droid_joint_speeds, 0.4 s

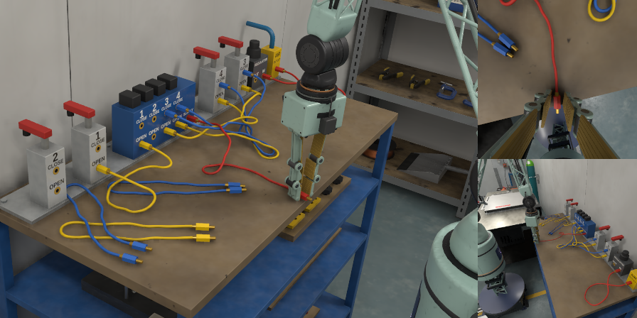R joints 12 29 143 1 8 -171, 485 -97 26, 0 0 -100, -38 -93 0, 28. Torso joints 128. Base. Camera -28 1145 823, 42 -77 -48, -85 -52 9

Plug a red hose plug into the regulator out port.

[0.00, 0.00, 0.00, 0.00, 0.00, -0.01, 1.00, 0.000, 0.000, 0.000, 0.000]
